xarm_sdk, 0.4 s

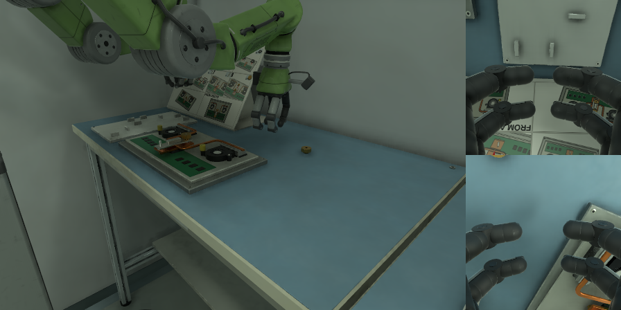R 464 -106 57, -2 5 -100, -92 -40 0, 34, tips 18 -25 131, 18 25 131, -18 24 131, -18 -24 130. L 463 317 106, 0 0 -100, -2 100 0, 15, tips 18 15 130, 18 -16 131, -18 -15 130, -18 15 130. Base. Camera -62 -585 283, 59 70 -39, 76 -65 -1
right.set_servo_cartesian([463.7, -106.1, 56.8, -179.9, 3.3, -66.3])
right.set_gripper_position(227)
right.move_thumb(17.9, -25.1, 130.9)
right.move_index(18.4, 24.6, 130.7)
right.move_middle(-18.4, 24.1, 130.8)
right.move_ring(-18.4, -24.1, 130.5)
left.set_servo_cartesian([462.7, 316.8, 105.7, 180.0, 0.1, -178.8])
left.set_gripper_position(102)
left.move_thumb(18.4, 15.2, 130.3)
left.move_index(18.4, -15.9, 130.6)
left.move_middle(-18.4, -14.9, 130.1)
left.move_ring(-18.4, 15.3, 130.4)
base.move(0.0, 0.0, 0.0)

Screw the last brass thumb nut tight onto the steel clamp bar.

right.set_servo_cartesian([498.5, -139.7, 54.3, -179.8, 3.9, -35.2])
right.set_gripper_position(229)
right.move_index(18.4, 24.5, 130.8)
right.move_middle(-18.4, 23.7, 130.9)
right.move_ring(-18.4, -23.9, 130.5)
left.set_servo_cartesian([462.8, 316.9, 105.5, 179.9, 0.0, -178.8])
left.set_gripper_position(103)
left.move_thumb(18.4, 15.1, 130.2)
left.move_index(18.4, -16.2, 130.7)
left.move_middle(-18.4, -15.4, 130.0)
left.move_ring(-18.4, 15.1, 130.3)
base.move(0.2, -0.1, 0.0)
